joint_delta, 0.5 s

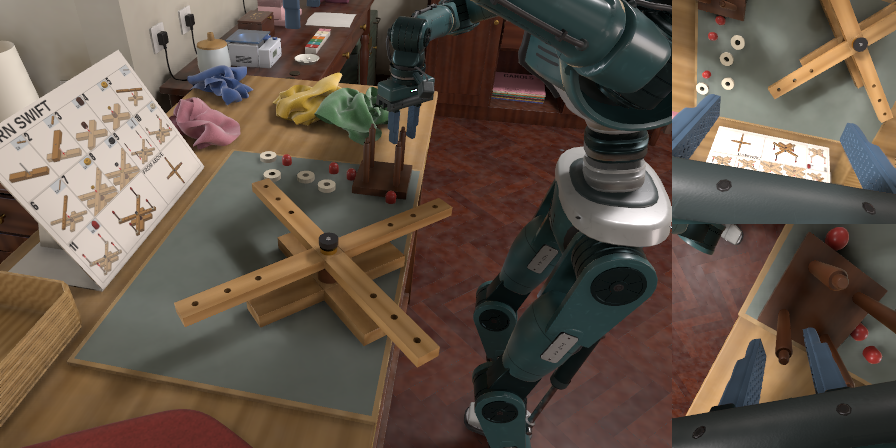R joints 59 38 -75 120 67 -98 123, 357 -118 111, 0 0 -100, 71 70 0, 36. L joints 118 21 -95 72 -67 102 -127, 503 97 416, 0 0 -100, 0 100 0, 110. Torso joints 479. Base. Camera 272 927 645, 17 -79 -59, -98 -21 0

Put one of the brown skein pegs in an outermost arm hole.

R488498492492483512500464 B500500500
